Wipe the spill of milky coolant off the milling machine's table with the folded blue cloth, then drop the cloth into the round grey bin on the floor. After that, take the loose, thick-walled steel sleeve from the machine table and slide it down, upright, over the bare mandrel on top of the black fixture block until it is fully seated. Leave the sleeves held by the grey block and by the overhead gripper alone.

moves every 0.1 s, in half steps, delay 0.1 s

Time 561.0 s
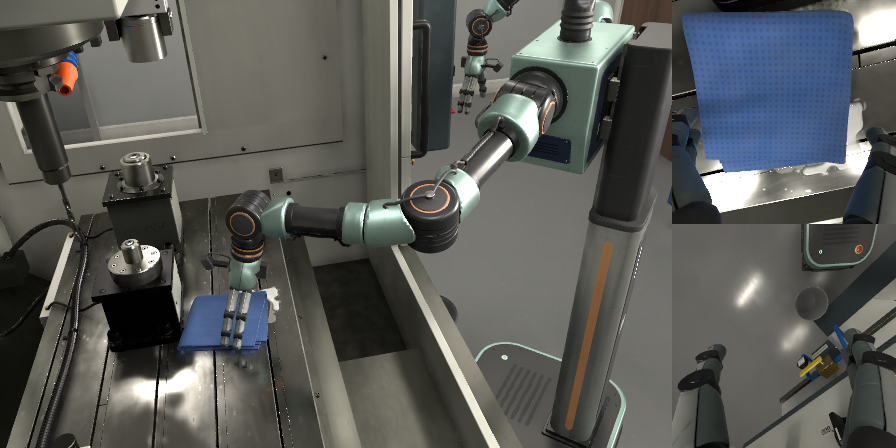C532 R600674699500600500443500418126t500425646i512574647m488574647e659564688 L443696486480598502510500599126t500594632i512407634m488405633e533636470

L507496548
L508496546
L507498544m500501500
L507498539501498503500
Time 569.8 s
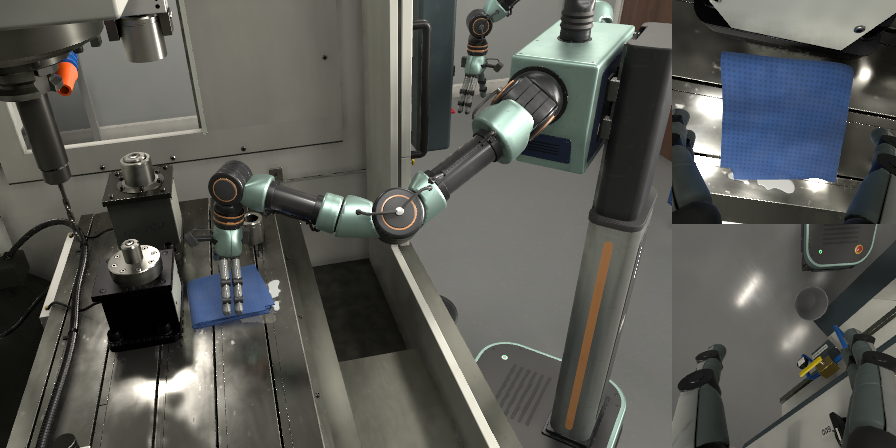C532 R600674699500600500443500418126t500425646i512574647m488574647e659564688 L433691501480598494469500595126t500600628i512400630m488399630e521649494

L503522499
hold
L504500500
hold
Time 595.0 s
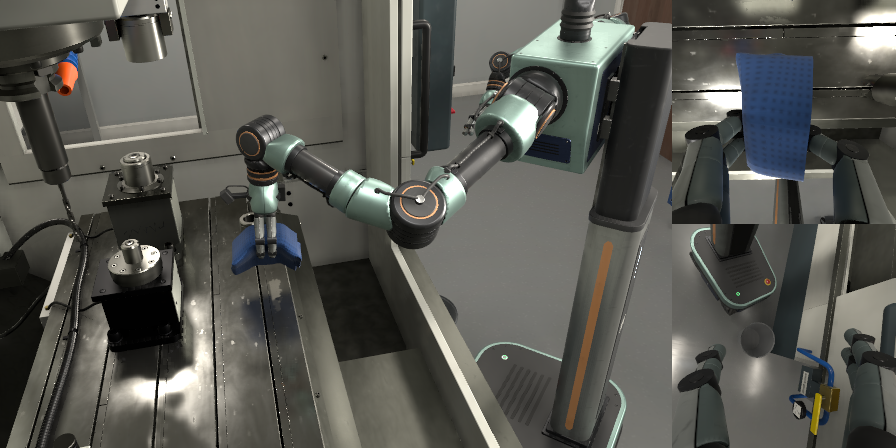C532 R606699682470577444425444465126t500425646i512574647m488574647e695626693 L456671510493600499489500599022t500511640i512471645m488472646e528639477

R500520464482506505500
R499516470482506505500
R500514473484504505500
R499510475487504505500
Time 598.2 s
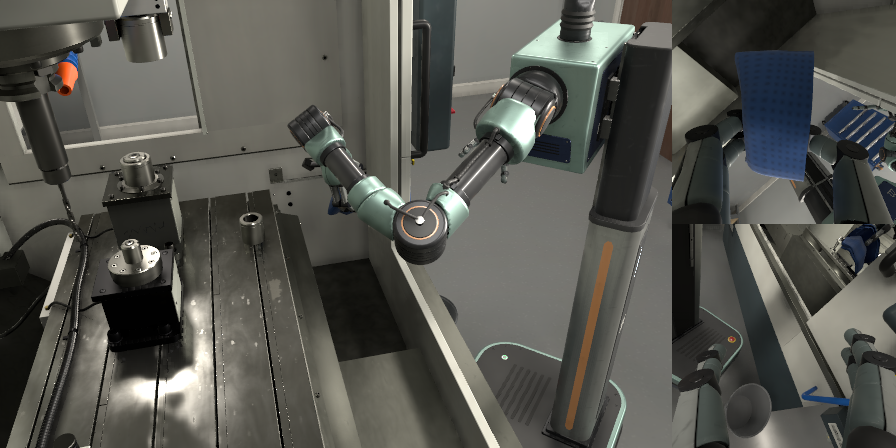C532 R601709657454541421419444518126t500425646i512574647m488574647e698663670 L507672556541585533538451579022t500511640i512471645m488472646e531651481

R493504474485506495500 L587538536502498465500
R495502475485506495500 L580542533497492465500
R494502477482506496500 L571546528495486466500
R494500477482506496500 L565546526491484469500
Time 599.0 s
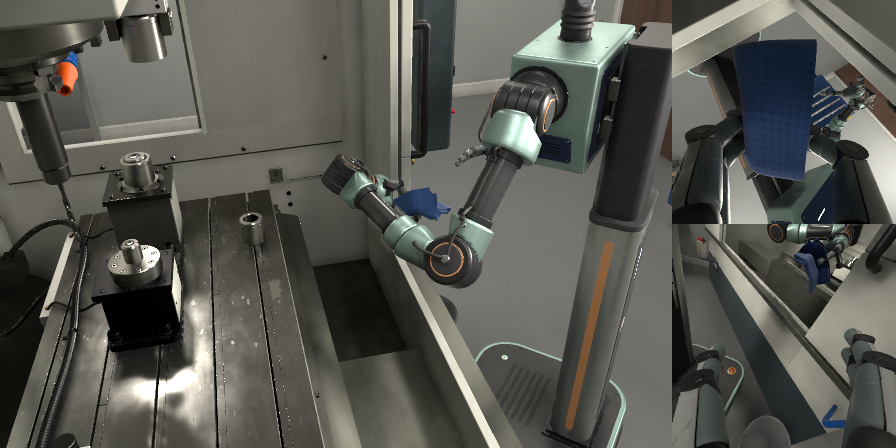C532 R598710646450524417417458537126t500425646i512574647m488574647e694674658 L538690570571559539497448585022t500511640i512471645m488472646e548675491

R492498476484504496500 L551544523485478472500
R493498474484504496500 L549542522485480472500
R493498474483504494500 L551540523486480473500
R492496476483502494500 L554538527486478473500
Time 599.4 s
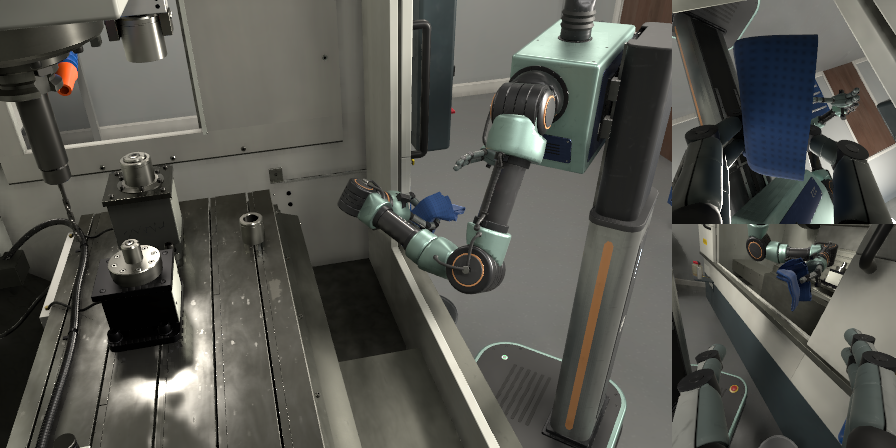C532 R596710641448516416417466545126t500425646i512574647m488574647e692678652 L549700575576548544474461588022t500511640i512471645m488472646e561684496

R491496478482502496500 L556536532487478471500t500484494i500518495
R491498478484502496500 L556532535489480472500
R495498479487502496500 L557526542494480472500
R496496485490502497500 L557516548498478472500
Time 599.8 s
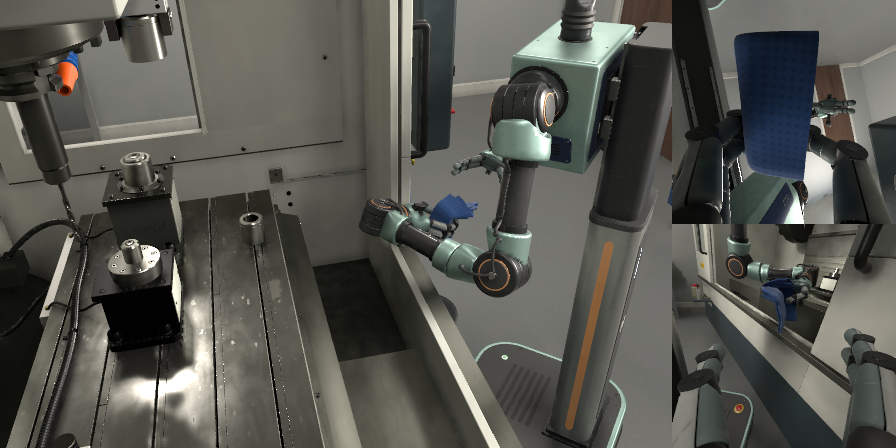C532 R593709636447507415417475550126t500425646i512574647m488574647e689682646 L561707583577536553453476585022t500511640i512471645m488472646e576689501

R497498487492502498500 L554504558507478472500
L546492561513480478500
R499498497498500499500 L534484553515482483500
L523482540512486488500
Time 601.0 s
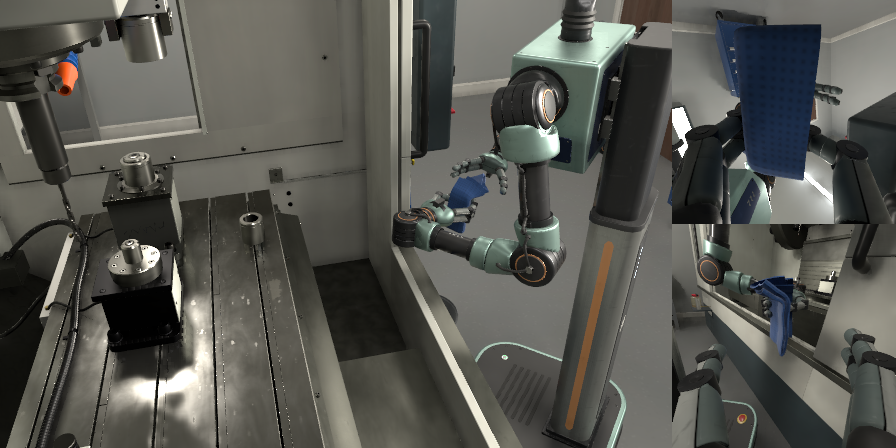C532 R593709634446503416417479552126t500425646i512574647m488574647e688684643 L574705601570511571431481570022t500511640i512471645m488472646e598692514

L499500497
R499498497
hold
hold
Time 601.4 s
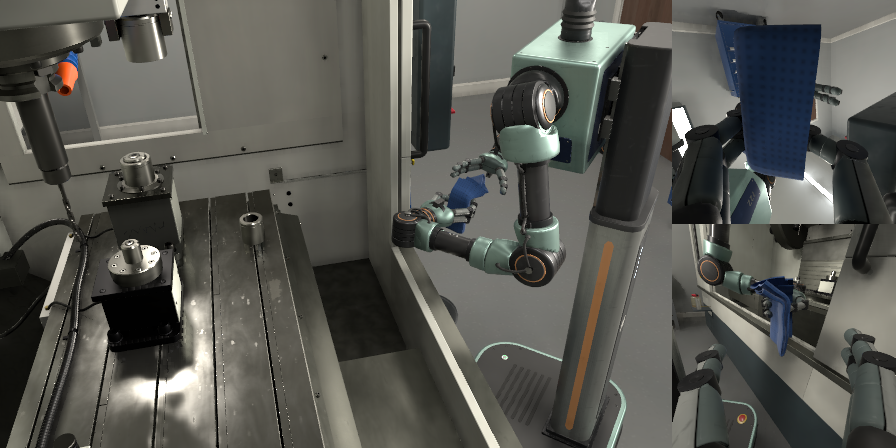C532 R593709634446503416417479552126t500425646i512574647m488574647e688684643 L574705601570511571431481570022t500511640i512471645m488472646e597692514

L501498498
hold
R496500494t500503501i500498501m500498501
R493500483t500513504i500490503m500490503
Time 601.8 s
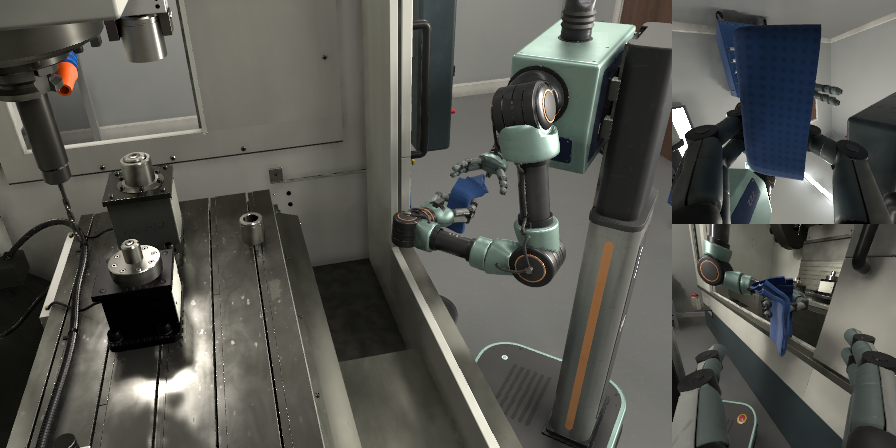C532 R592709634446503416417479552126t500425646i512574647m488574647e688684643 L574705601570511571431481570022t500511640i512471645m488472646e597692514

R484500465t500507500i500493500m500493500
R473502446t500504500i500499500m500499500
R468502438t500507501i500495501m500495501
R468502439t500501499i500497499m500497499
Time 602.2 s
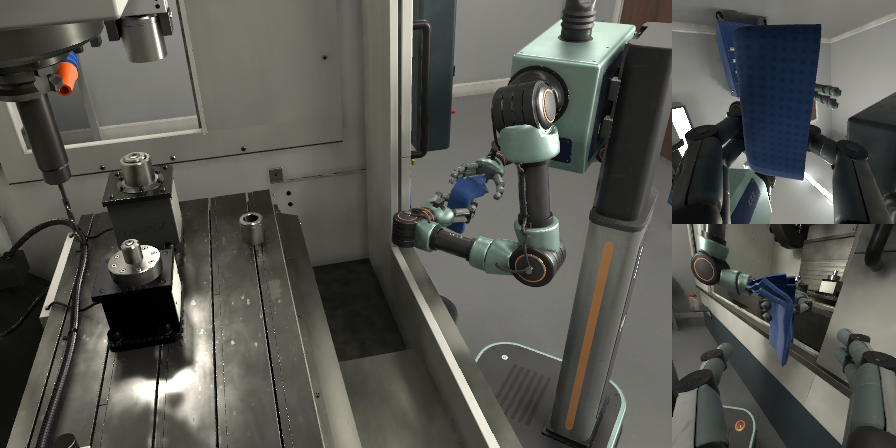C532 R588709626446503416417479552117t500434647i512568648m488568648e685687636 L574705601570511571431481570022t500511640i512471645m488472646e597692514

R469500446t500507498i500492498m500492498
R472500453t500506498i500494498m500494498 L501498498
R479500465t500507499i500491499m500491499
R486500475t500506500i500489500m500489500
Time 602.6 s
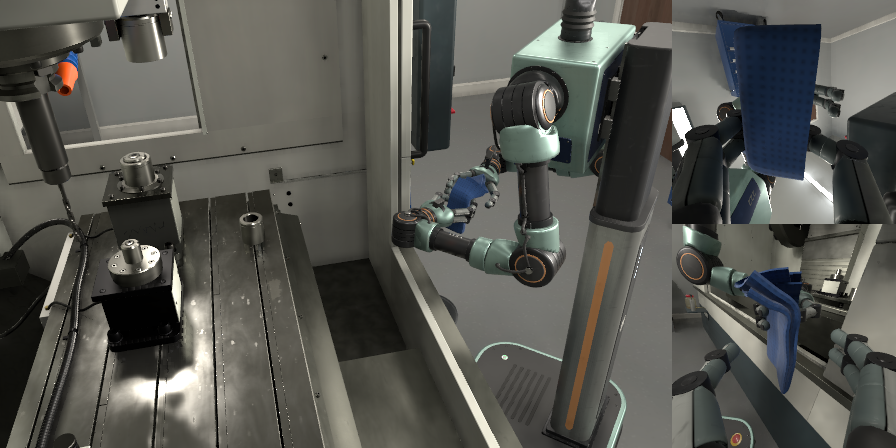C532 R581710614446503416417479552100t500442646i512558647m488558647e678690622 L574705601570511571431481570022t500511640i512471645m488472646e597692514

R492500485t500506500i500495500m500495500
Rt500506500i500495500m500495500
Rt500499500i500496500m500496500
Rt500508500i500489500m500489500
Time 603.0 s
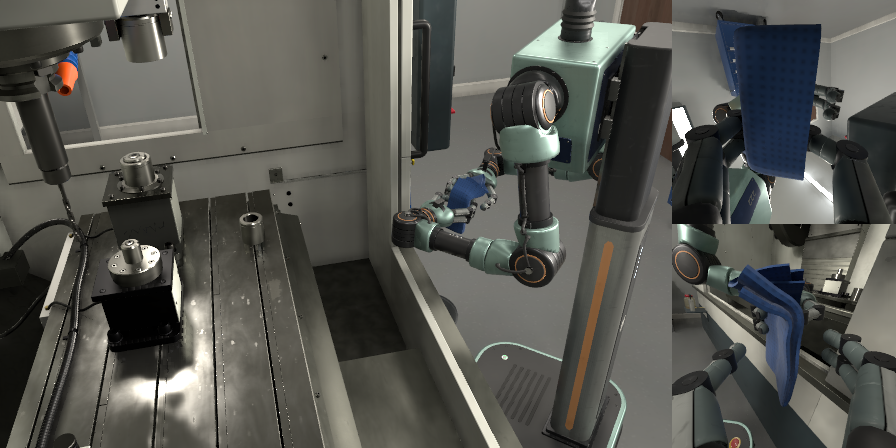C532 R580710612446503416417479552085t500449646i512550647m488550647e675691618 L574705601570511571431481570022t500511640i512471645m488472646e597692513

Rt500502500i500495500m500495500
Rt500503499i500495500m500495500
Rt500501499i500495500m500495500
Rt500503500
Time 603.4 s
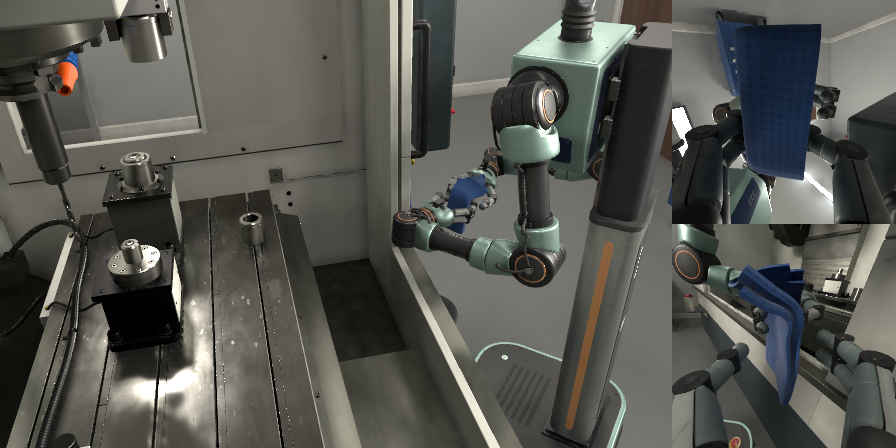C532 R580710612446503416417479552075t500452646i512543647m488543647e676691618 L574705601570511571431481570022t500511640i512471645m488472646e597692513

Rt500504500i500495500m500495500
Rt500504500i500495500m500495500
Rt500505500i500495500m500495500
Rt500505500i500495500m500495500
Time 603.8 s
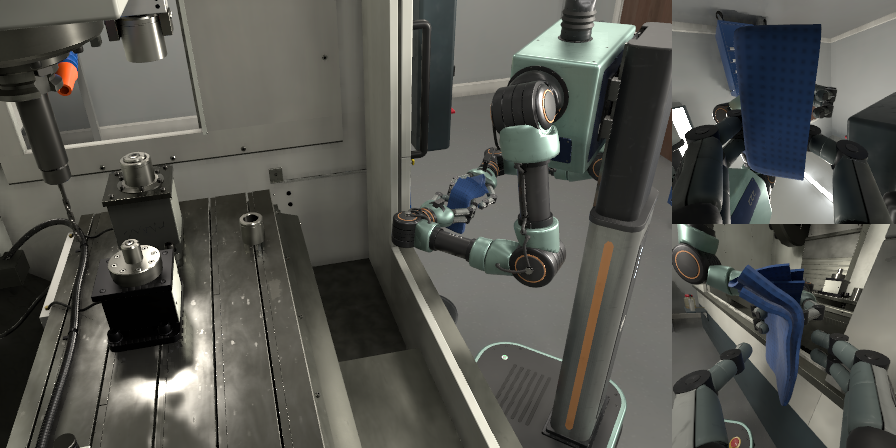C532 R580710612446503416417479552064t500456645i512537647m488537647e676691618 L574705601570511571431481570022t500511640i512471645m488472646e597692513

Rt500505500i500495500m500495500
Rt500505500i500495500m500495500
Rt500505500i500495500m500495500
Rt500505500i500495500m500495500
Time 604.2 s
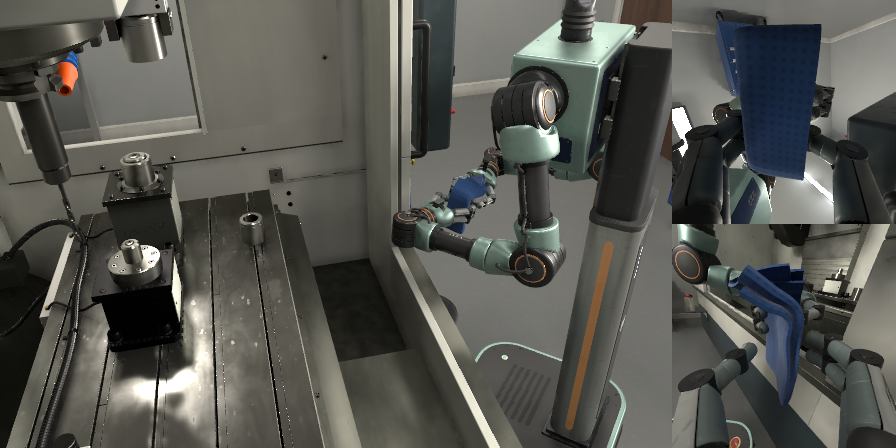C532 R580710612446503416417479552053t500462646i512531647m488531647e676691618 L574705601570511571431481570022t500511640i512471645m488472646e597692513

Rt500505500i500495500m500495500
Rt500505500i500494500m500494500
Rt500505500i500494500m500494500
Rt500505500i500494500m500494500
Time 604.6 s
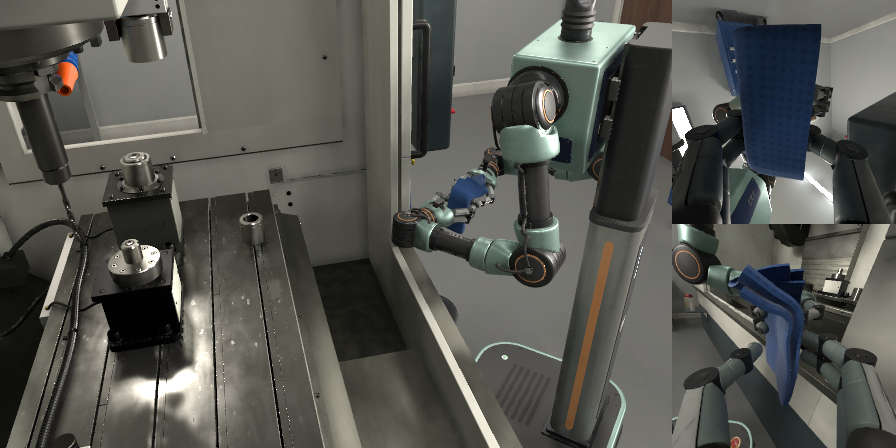C532 R580710612446503416417479552041t500468646i512525647m488525647e676691618 L574705601570511571431481570022t500511640i512471645m488472646e597692513

Rt500505500i500494500m500494500
Rt500505500i500494500m500494500
Rt500505500i500494500m500494500 Lt500484493
Rt500505500i500494500m500494500
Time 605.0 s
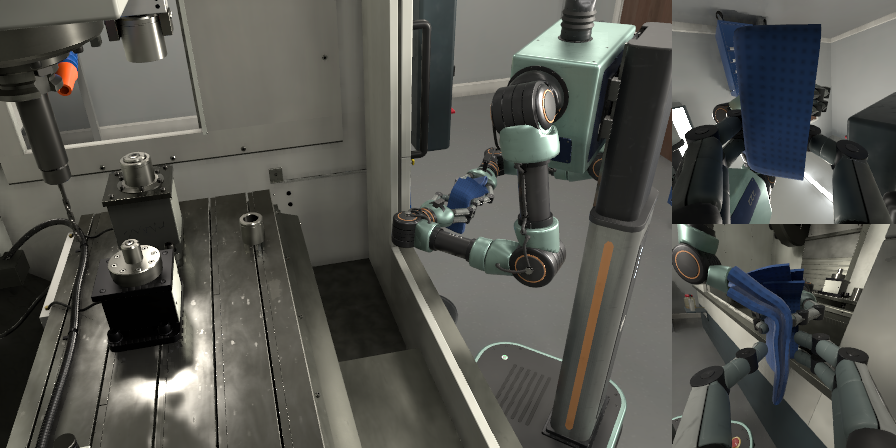C532 R580710612446503416417479552028t500474646i512518647m488518647e676691618 L574705601570511571431481570022t500511640i512471645m488472646e597692513

Rt500505500i500494500m500494500
Rt500505500i500494500m500494500
R501498498t500501500i500499500m500494500
Rt500511496i500491496m500492496
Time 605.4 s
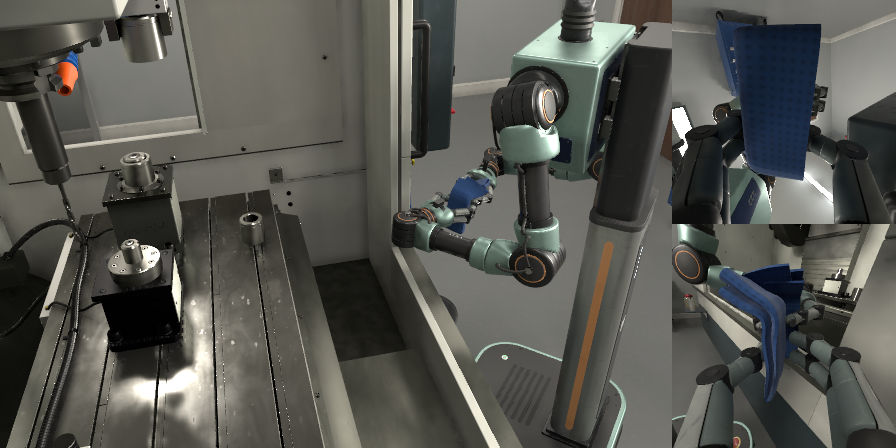C532 R580710612446503416417479552019t500478646i512514648m488513648e676691618 L574705601570511571431481570022t500511640i512471645m488472646e597692513

Rt500522490i500483492m500484492
Rt500530484i500477488m500478488
Rt500528486i500478489
Ri500477489m500478489
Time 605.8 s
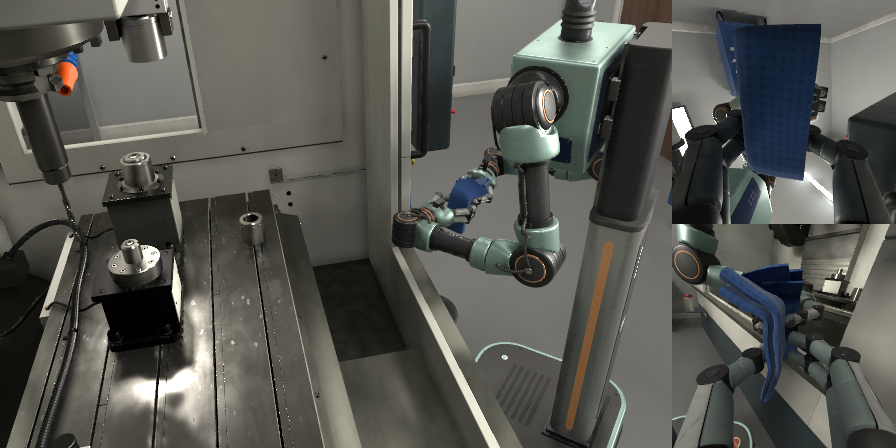C532 R579710612446503416417479552015t500481644i512513647m488512647e675691618 L574705601570511571432481570022t500511640i512471645m488472646e597692513

hold
hold
Lt500492497i500509498m500511498
Lt500501500i500501500m500501500
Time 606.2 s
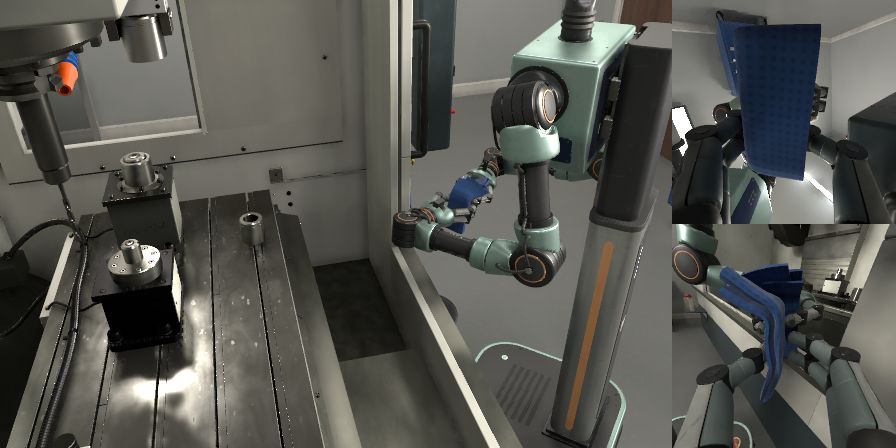C532 R579710612446503416417479552015t500481644i512513647m488512647e675691618 L574705601570511571432481570022t500511640i512471645m488472646e597692513

Li500499500m500499500
Lt500503500i500498500m500499500
Lt500503500i500497500m500498500
Lt500514502i500493500m500493500
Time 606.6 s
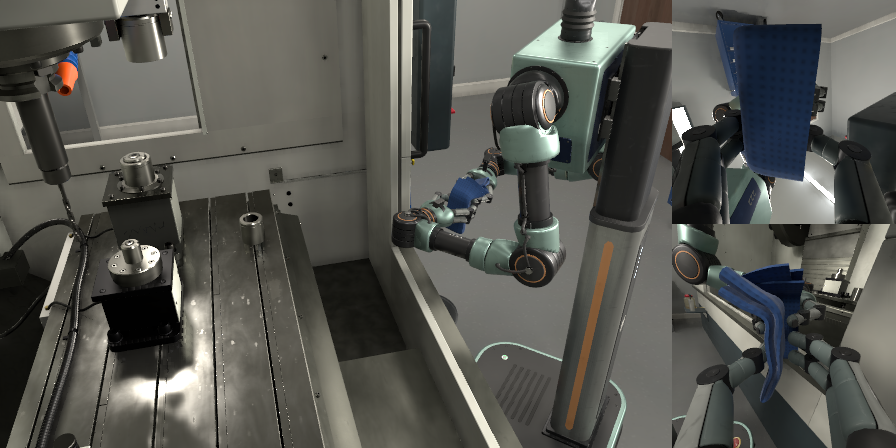C532 R580710612446503416417479552014t500481644i512512647m488512647e676690618 L574705601570511571431481570029t500514640i512468646m488468646e597692513

Lt500527504i500484500m500484500
Lt500533505i500478501m500478501
Lt500532503i500474501m500474500
Lt500531501i500474500m500474500
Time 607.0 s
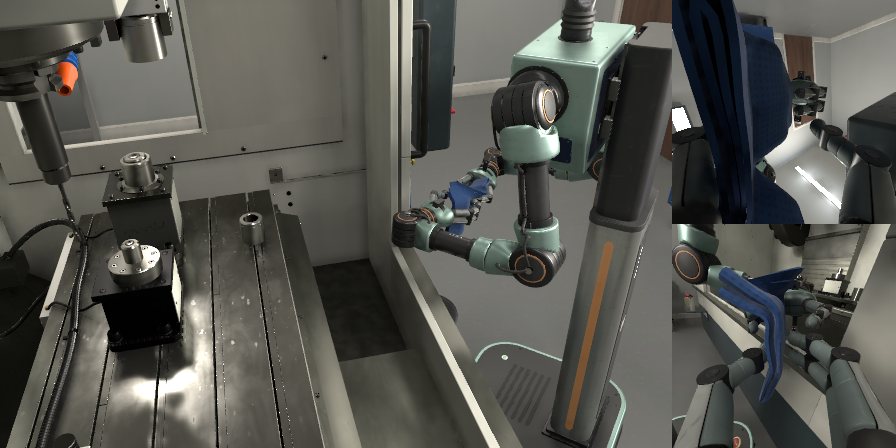C532 R580710612446503416417479552014t500481644i512512647m488512647e676690618 L574705601570511571431481570076t500543645i512449647m488450647e597692513

Rm500477488 Lt500526500i500480498m500476497
Lt500516499i500488498
Lt500507500i500496500m500493498
Lt500504500i500500501
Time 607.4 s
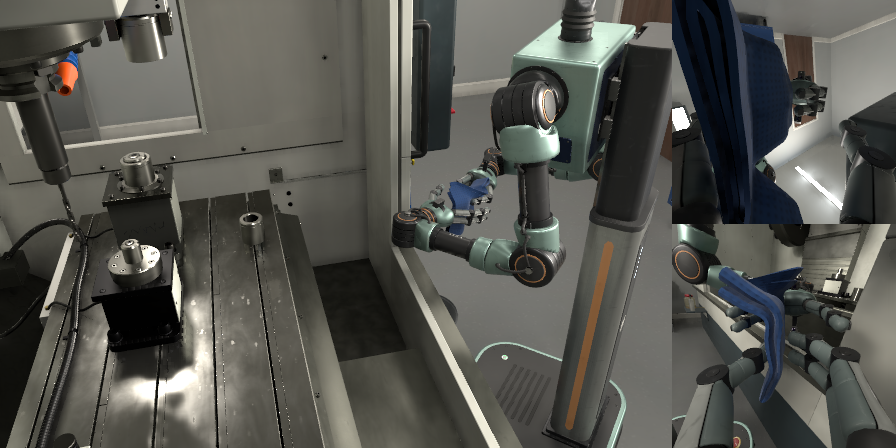C532 R580710612446503416417479552014t500481644i512512647m488512647e676690618 L574705601570511571431481570126t500572646i512426646m488424645e597692513

Lt500501500i500502501
hold
L496498494
L486494484
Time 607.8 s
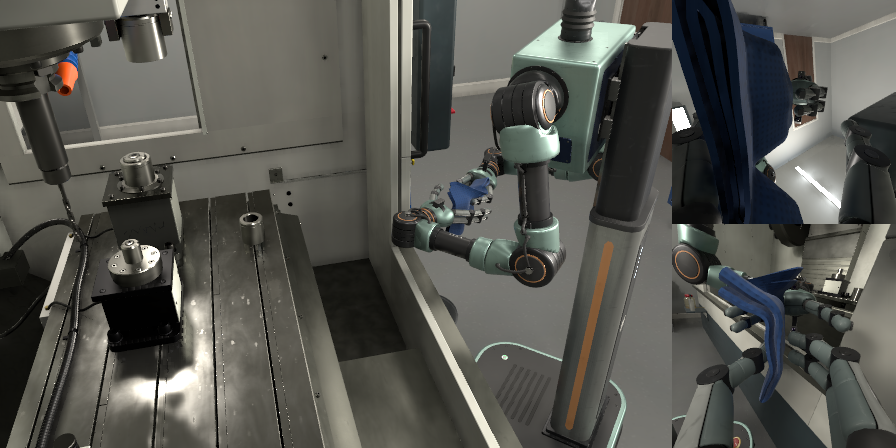C532 R580710612446503416417479552014t500481644i512512647m488512647e676690618 L574705601570511571431481570126t500574646i512427647m488423645e597692513

L472488471m500502501
L457482456m500504502
R504500504 L451482447501500503500
R511500514 L452488443499500506500
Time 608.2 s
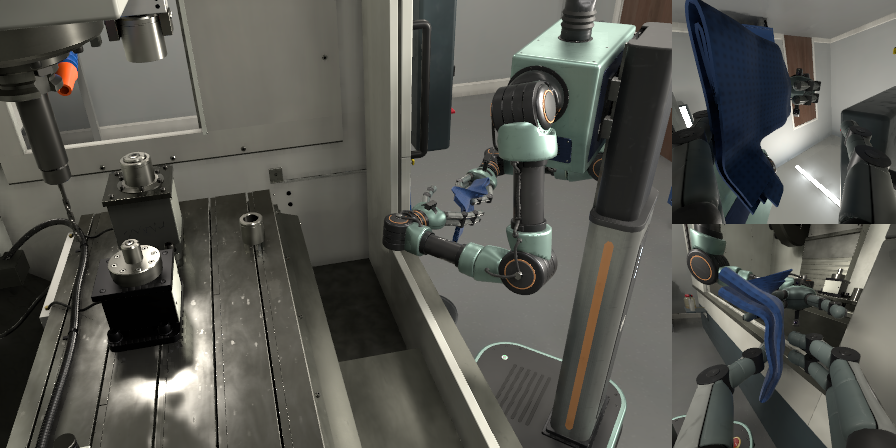C532 R580710612446503416417479552014t500481644i512512647m488512647e676690618 L566702593570511571432481570126t500574646i512427647m488425646e590691505

R520502528 L464504446497504514500
R528504543 L477522451495506524500
R531516551501502498500 L486530453493508532500
R523534549504506493500 L486530453493510537500
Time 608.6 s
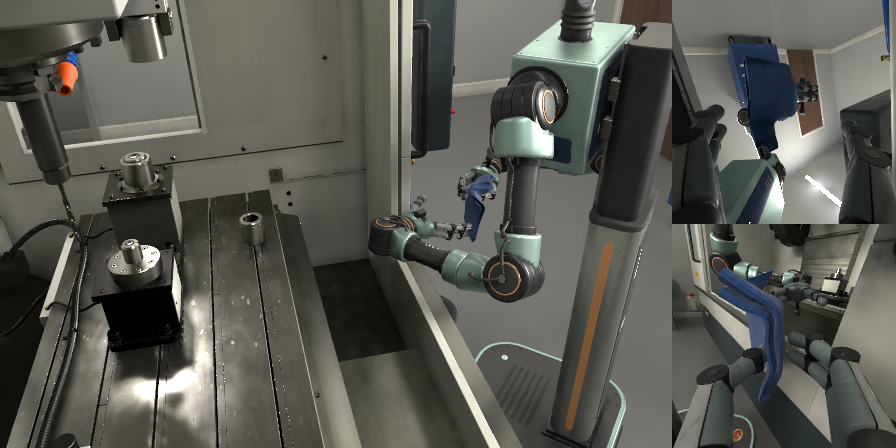C532 R584711619446504416417479552014t500481644i512512647m488512647e679690625 L559705582569523568437474573126t500574646i512427647m488426647e579685491

R509556545509510487500 L481524453493514537500
R497578538514512480500 L478520454492516534500
R494592535518514478500t500526488i500476488 L473514455492516534500
R496596536518514478500 L469508458493516532500
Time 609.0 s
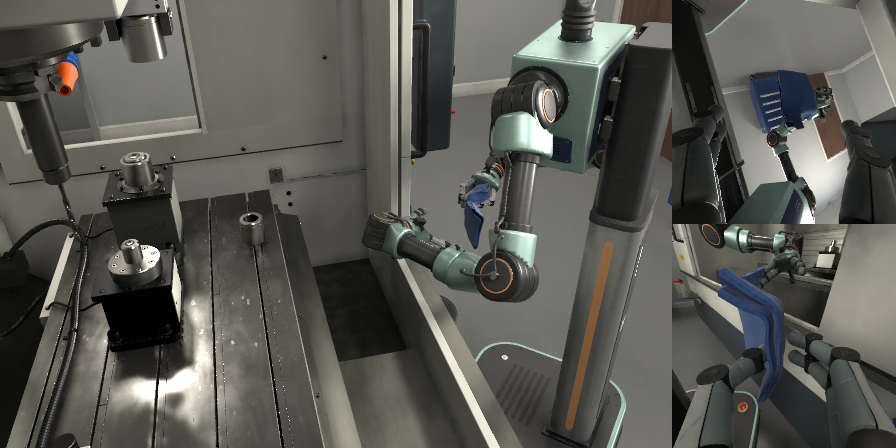C532 R585726629441517421419485557014t500481644i512512647m488512647e681689633 L554711571567545559454463581126t500574646i512427647m488427647e572679482

R499596538520512477500 L465502463491518531500
R504594538522512478500 L461496465490518533500
R506592538523512480500 L459492466490518533500
R508592538523510480500 L454488466489518530500
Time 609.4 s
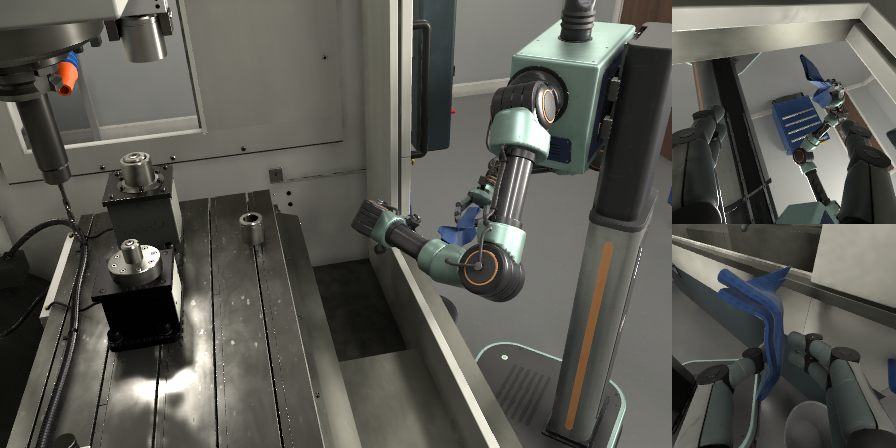C532 R585748637439538430422489562014t500481644i512512647m488512647e678690635 L546712563560565547475460588126t500574646i512427647m488427647e563671476

R509592540526506479500t500524490i500478489m500478489 L450484471489518530500
R511592541529504481500t500518494i500483492m500483492 L446480473488516532500
R513592542531504482500 L441474475489514535500
R511588541531502482500 L440470477490514533500
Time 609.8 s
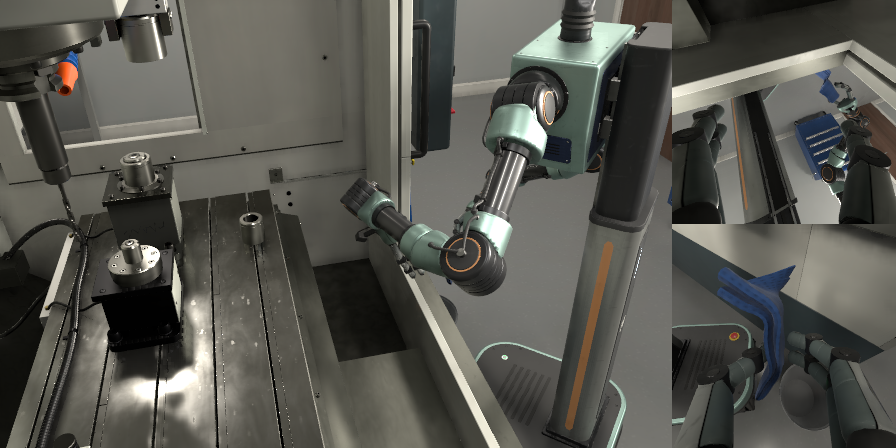C532 R587769646443559443424487563015t500480645i512512647m488512647e672691637 L534709556548581534496464593126t500574646i512427647m488427647e554663472

R510588543533498483500t500519493 L435468479489512535500
R506582541535496484500 L430466483491510536500
R499574538534496486500 L427462486491510536500
R491568536535494488500t500521491i500482491m500482491 L426460488493508537500
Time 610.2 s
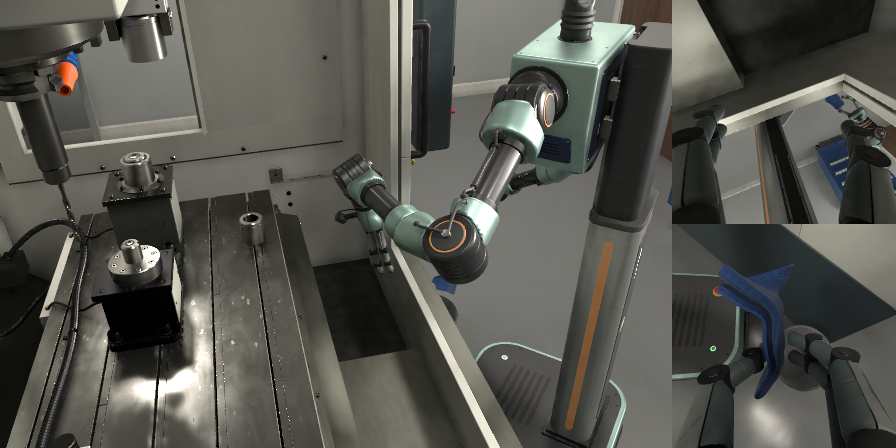C532 R588788656452577459421482558015t500480645i512512646m488512647e663693638 L518702551527593524513472595126t500574646i512427647m488427647e545653470

R482562536537492489500t500519492i500483492m500483492 L422456490495506538500
R472552533537492489500t500522490i500481491m500481490 L422458495497506537500
R459544529538492492500t500519492i500484493m500483492 L419456498501506538500
R445534526537492494500t500522491i500481492m500481491 L415458500503506539500
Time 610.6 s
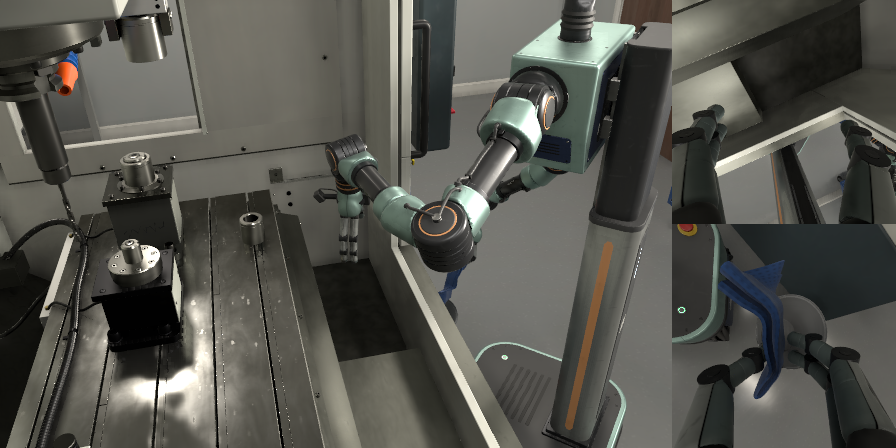C532 R583802664460589479416474547015t500480645i512512646m488511646e650693640 L499693550501598520524480595126t500574646i512427647m488427647e539646470

R439520519532492498500t500524489i500479490m500479490 L418460504504506538500
R438508512529492501500t500522491i500481491m500481491 L416460507506506538500
R457502506520496501500t500521491i500482491m500482491 L419464507506506537500
R477498502511498501500t500519492i500484492m500483492 L421466506508506538500
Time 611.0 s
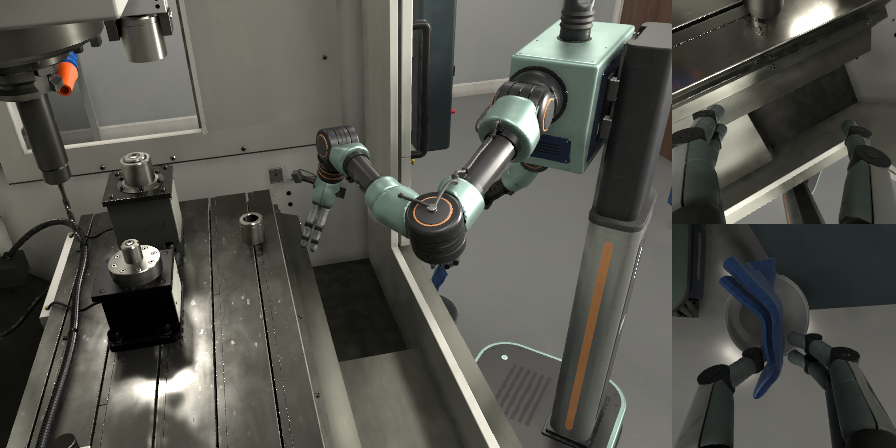C532 R570806668462592497413465535015t500480645i512512647m488511646e635691640 L480685551475594524534485593126t500574646i512427647m488427647e536642470

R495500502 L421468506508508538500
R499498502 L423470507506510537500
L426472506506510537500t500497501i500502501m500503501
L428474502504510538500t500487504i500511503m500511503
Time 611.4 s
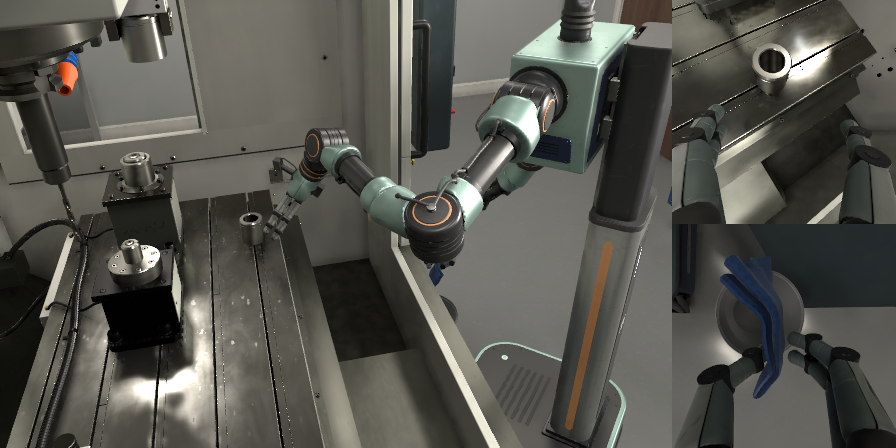C532 R568806668461592500413464533015t500480645i512512646m488511646e632690640 L461678552453583531543491590126t500574646i512427647m488427647e536641471

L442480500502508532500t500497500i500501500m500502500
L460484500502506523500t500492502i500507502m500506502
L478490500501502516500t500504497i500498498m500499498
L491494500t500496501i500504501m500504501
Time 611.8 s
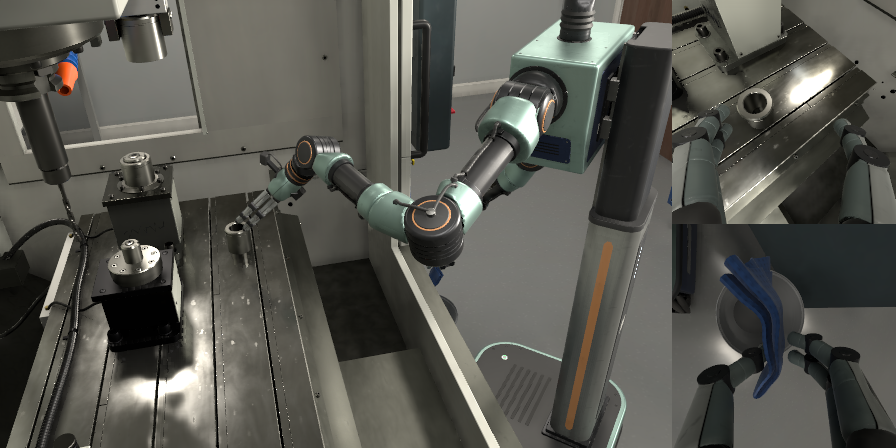C532 R568806668461592499413464533015t500480645i512512646m488511646e632690640 L449674552439571535549499587115t500565648i512433648m488433648e536644472

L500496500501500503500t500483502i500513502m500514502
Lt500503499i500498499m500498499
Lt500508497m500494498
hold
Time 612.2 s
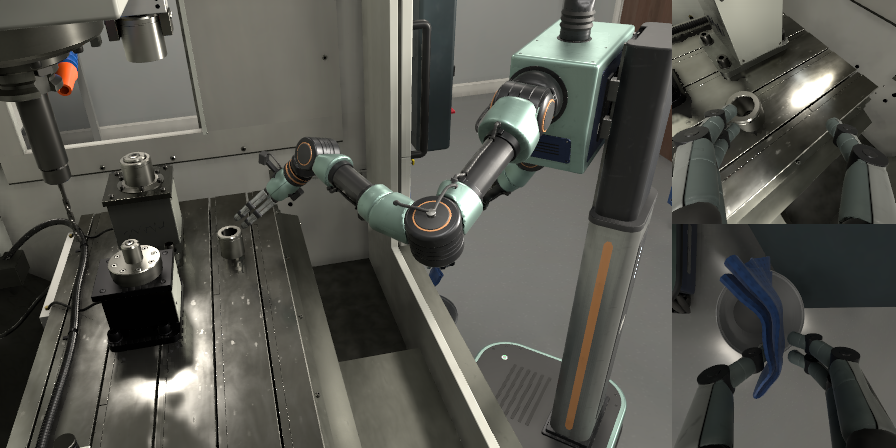C532 R569806668461592499413464533015t500480645i512512646m488511646e632690640 L448674552437570535549500587106t500561648i512438649m488438649e536644472

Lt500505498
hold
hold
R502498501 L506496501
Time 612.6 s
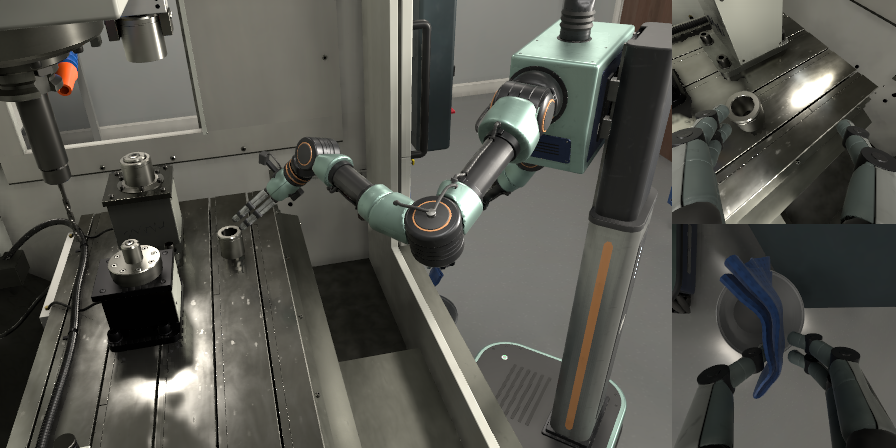C532 R569806668461592499413464533015t500480645i512512646m488511646e632690640 L448674552437569535549500587120t500569645i512432647m488432647e536644472

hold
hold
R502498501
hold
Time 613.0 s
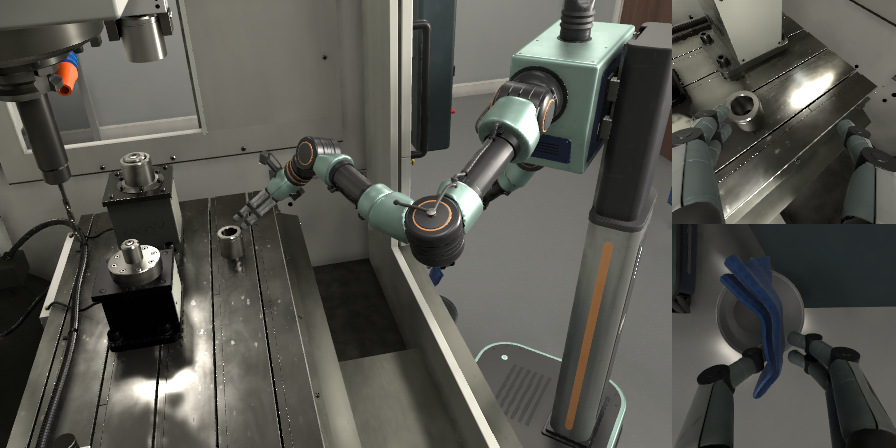C532 R569806668461592499413464533015t500480645i512512646m488511646e632690640 L448674552437570535549500587121t500570645i512432647m488432647e536644471

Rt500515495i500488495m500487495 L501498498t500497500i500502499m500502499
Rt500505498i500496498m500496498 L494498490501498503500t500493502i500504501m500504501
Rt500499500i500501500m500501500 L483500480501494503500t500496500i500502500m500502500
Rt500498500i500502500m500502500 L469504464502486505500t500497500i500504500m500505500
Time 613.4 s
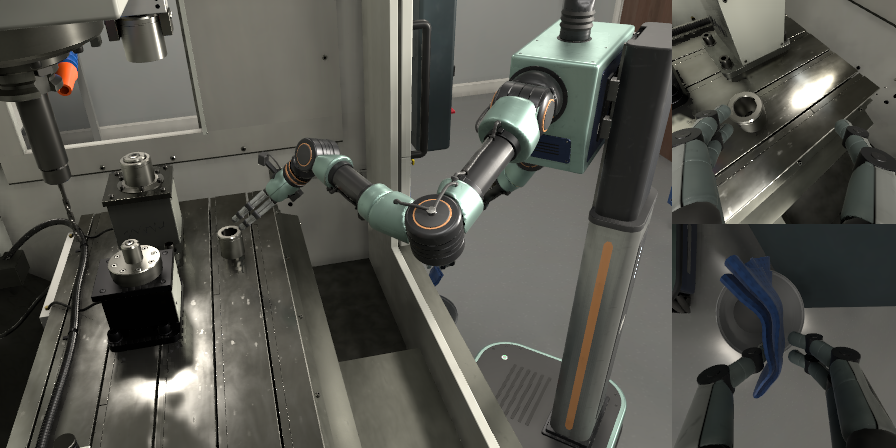C532 R569806669461592499413464533017t500479645i512513647m488512647e632690640 L447674551436569535548500588114t500565646i512435647m488434647e536643471

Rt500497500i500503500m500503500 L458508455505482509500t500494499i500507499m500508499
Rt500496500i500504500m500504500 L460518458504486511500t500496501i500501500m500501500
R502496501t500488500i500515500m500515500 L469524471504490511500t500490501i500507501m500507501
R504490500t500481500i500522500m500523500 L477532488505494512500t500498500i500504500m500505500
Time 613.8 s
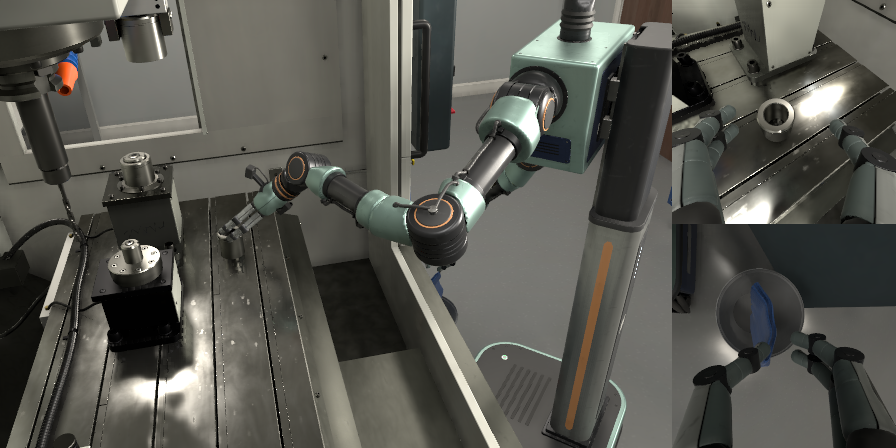C532 R569806669461592499413464533025t500475645i512517647m488516647e632690640 L438677542429564529539500592104t500560646i512439647m488439647e537642470

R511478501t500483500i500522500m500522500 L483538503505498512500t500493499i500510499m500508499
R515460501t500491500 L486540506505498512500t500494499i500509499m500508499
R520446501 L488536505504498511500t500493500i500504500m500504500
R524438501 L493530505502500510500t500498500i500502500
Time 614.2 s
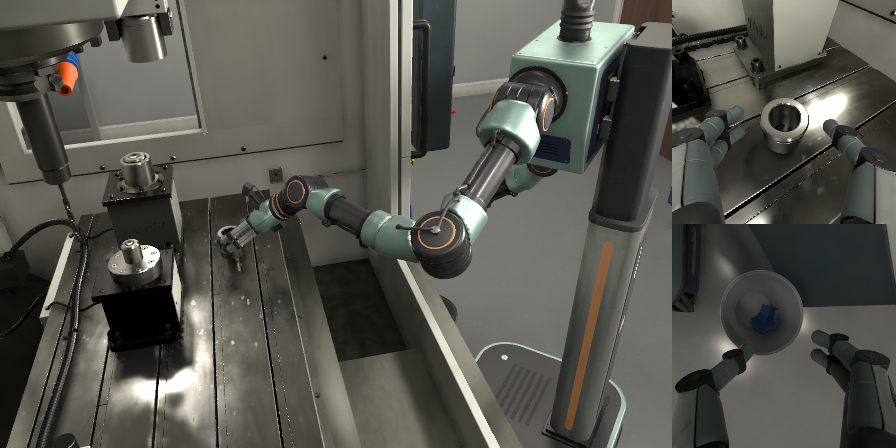C532 R571800669462592499413464533065t500458646i512539647m488539647e640693636 L433686542423557530536499593086t500552646i512449646m488449646e540653474

R527436500 L496518504503500508500t500496500i500508500m500508500
R525436499 L499508502t500503500i500502500m500502500
R522440500 Lt500498500i500505500m500505500
R517454502 Lt500497500i500505500m500505500
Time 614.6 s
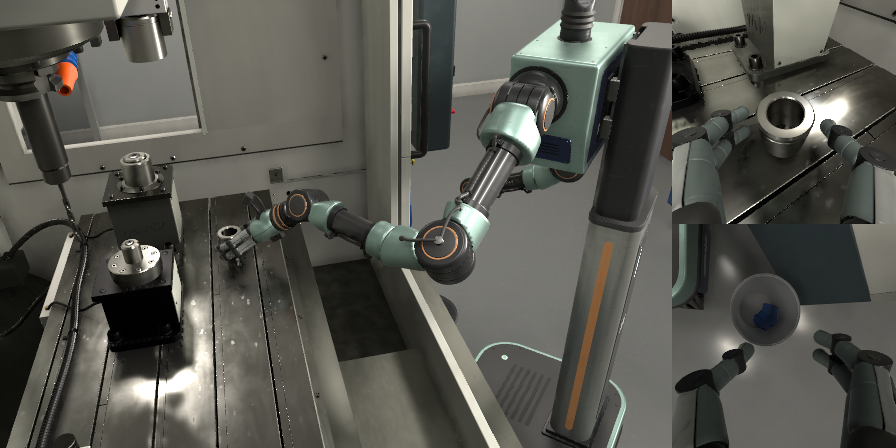C532 R576786668462592500413464534066t500458646i512540647m488540647e654694629 L432690543421553531536500593080t500550646i512454647m488453647e542660478

R511468501
R504484500 Lt500496500i500505500m500505500
Lt500497500i500505500m500505500
Lt500497500i500505500m500505500
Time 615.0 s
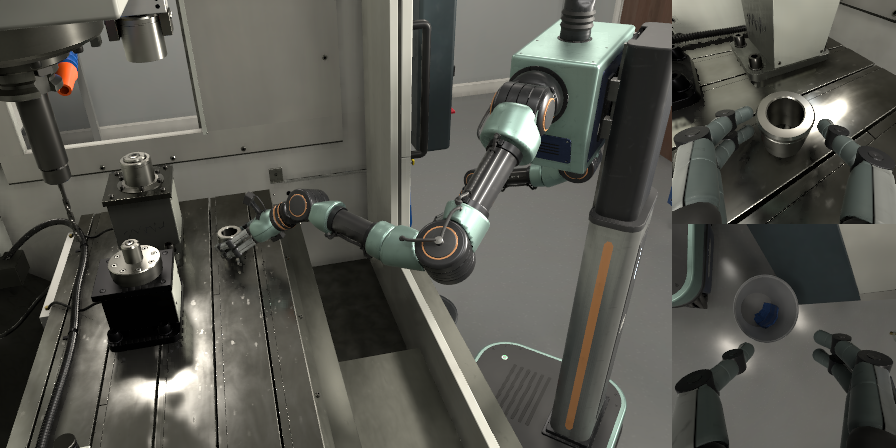C532 R578781669461592499413464534066t500458646i512540647m488540647e660694627 L432690543421553531536500593070t500546646i512459647m488459647e542660478

R502498501 Lt500497500i500505500m500505500
Lt500496500i500505500m500505500
Lt500496500i500505500m500505500
Lt500496500i500505500m500505500
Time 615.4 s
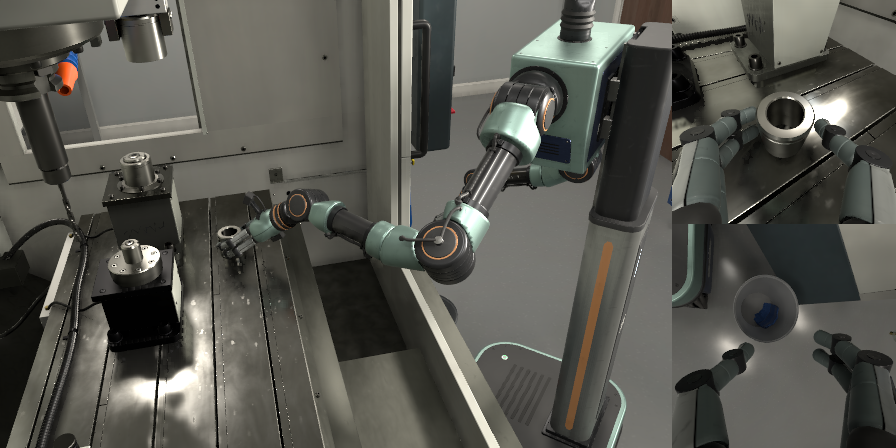C532 R578781669461592499413464533066t500458646i512540647m488540647e660694627 L432690543421553531536500593060t500542646i512465647m488465647e542660478

Lt500495500i500505500m500505500
Lt500495500i500499500m500500499
Lt500495500i500499500m500499500
Lt500494500
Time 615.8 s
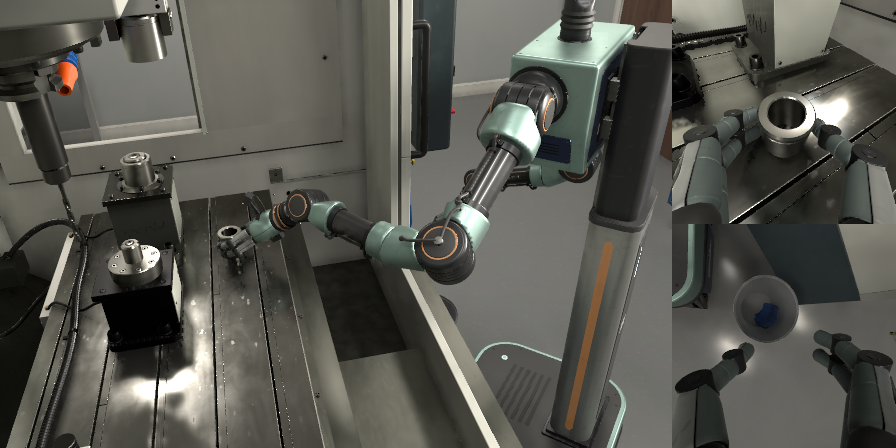C532 R578781669461592499413464533066t500458646i512540647m488540647e660694627 L432690543421553531536500593053t500537646i512466647m488467647e542660477

Lt500490498i500510499m500510499
Lt500479494i500520496m500520496
Lt500471489i500527492m500527492
hold
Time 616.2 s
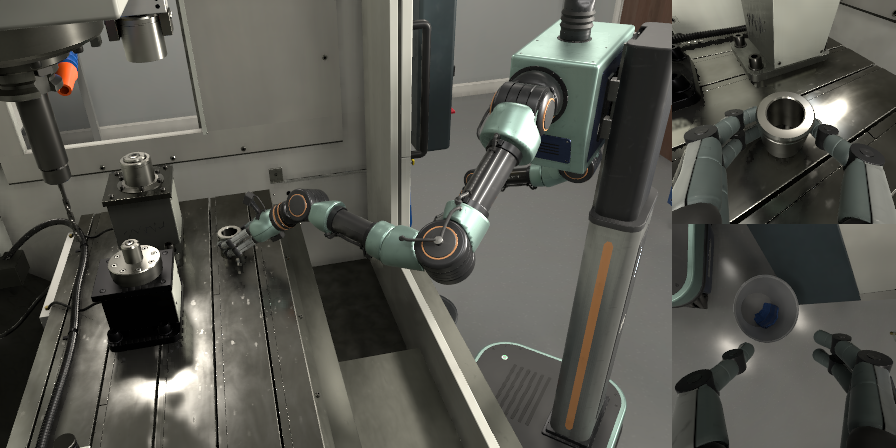C532 R578781669461592499413464533066t500458646i512540647m488540647e660694627 L432690543421553531536500593049t500534646i512468647m488468647e542660478

Lt500469489i500526492m500526492
hold
hold
L504482500
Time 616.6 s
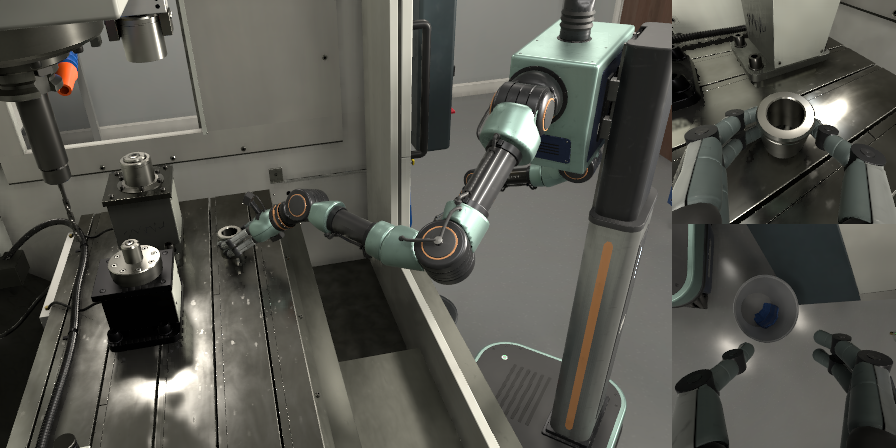C532 R578781669461592499413464533066t500458646i512540647m488540647e660694627 L432690543421553531536500593048t500534645i512469646m488468646e542660478

L503466499
L499438497
L495416488499496502500
L486408471499488502500
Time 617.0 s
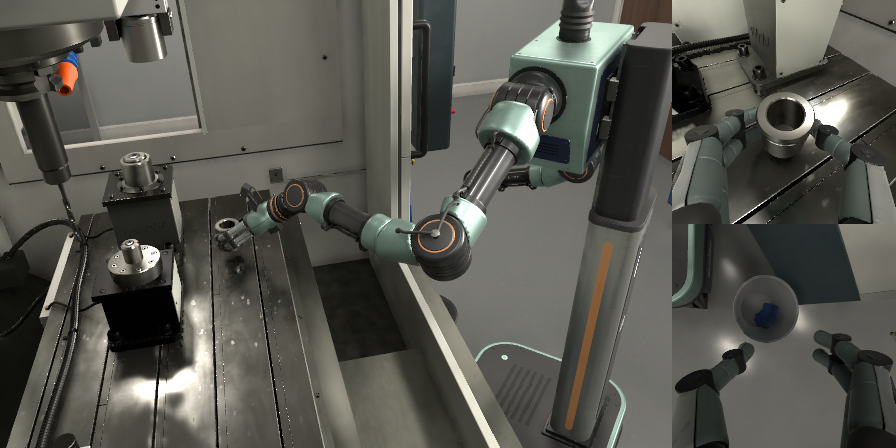C532 R578781669462592499413464533066t500458646i512540647m488540647e660694627 L431682542421553530536500593048t500534645i512469646m488468646e540655475

L474414454500482500500
L467418446500480500500
L464416442501480503500
L463416439501478503500
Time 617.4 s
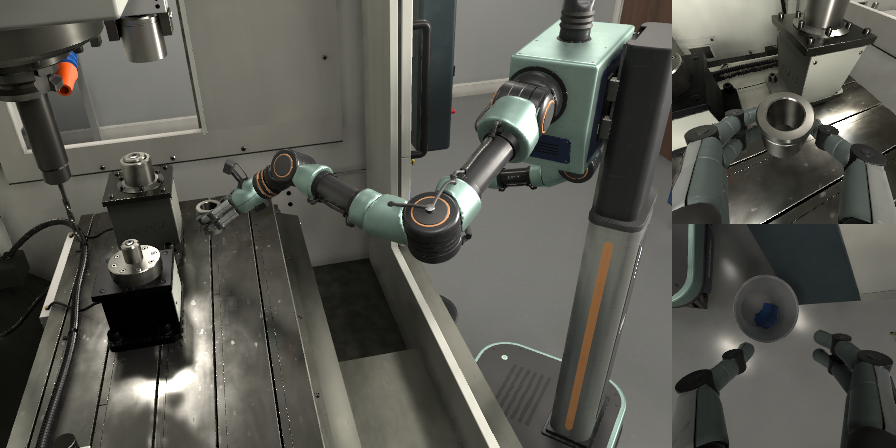C532 R578781669462592499413464533066t500458646i512540647m488540647e660694627 L424665532418554520523500597048t500534645i512469646m488468646e535642471

L464418442500478500500
L463422439500480500500
L464432442499482502500
L463442439499484502500
